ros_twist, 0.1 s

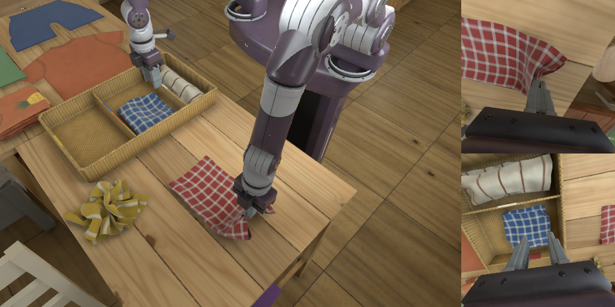R 374 -292 177, -1 0 -100, 0 100 0, 38. L 451 223 97, 8 -2 -100, -7 100 -2, 2. Base. Camera 742 462 831, -42 -44 -79, -72 69 -1

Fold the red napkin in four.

right_twist: {linear: {x: 0.000, y: 0.000, z: 0.000}, angular: {x: 0.00, y: 0.00, z: 0.00}}
right_gripper: {position: 0.038}
left_twist: {linear: {x: -0.001, y: -0.083, z: 0.062}, angular: {x: 0.16, y: -0.11, z: 0.04}}
left_gripper: {position: 0.005}
cmd_vel: {linear: {x: 0.000, y: 0.000}, angular: {z: 0.00}}
